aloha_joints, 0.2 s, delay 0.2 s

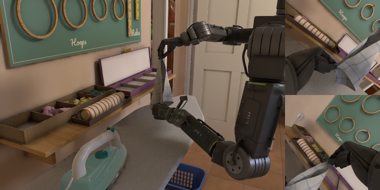R joints 82 51 -79 132 33 -62 67, 510 -71 1193, 43 20 -88, 80 37 47, 0, tips 12 38 104, 15 43 106, 2 39 105, -11 39 102, -23 40 91. L joints -1 12 -34 105 -30 -13 123, 491 -26 990, 43 -90 -12, -90 -42 -5, 0, tips 12 -37 104, 17 -44 106, 3 -39 105, -11 -39 102, -23 -39 92. Torso joints 831. Base. Camera 37 911 1366, 48 -82 -30, -87 -50 0
[-0.023, 0.218, -0.593, 1.830, -0.519, -0.230, 2.142, 0.00, 0.012, -0.037, 0.104, 0.017, -0.044, 0.106, 0.003, -0.039, 0.105, -0.011, -0.039, 0.102, -0.023, -0.039, 0.092, 1.439, 0.897, -1.381, 2.300, 0.569, -1.085, 1.168, 0.00, 0.012, 0.038, 0.104, 0.015, 0.043, 0.106, 0.002, 0.039, 0.105, -0.011, 0.039, 0.102, -0.023, 0.040, 0.091, 0.831, 0.000, 0.000, 0.000]

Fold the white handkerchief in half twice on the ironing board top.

[0.016, 0.277, -0.627, 1.853, -0.491, -0.268, 2.131, 0.00, 0.016, -0.060, 0.093, 0.016, -0.028, 0.100, 0.004, -0.033, 0.102, -0.011, -0.038, 0.102, -0.023, -0.039, 0.092, 1.441, 0.900, -1.383, 2.290, 0.583, -1.078, 1.157, 0.00, 0.015, 0.060, 0.093, 0.016, 0.029, 0.100, 0.004, 0.032, 0.102, -0.011, 0.040, 0.102, -0.023, 0.040, 0.091, 0.831, 0.000, 0.000, 0.000]
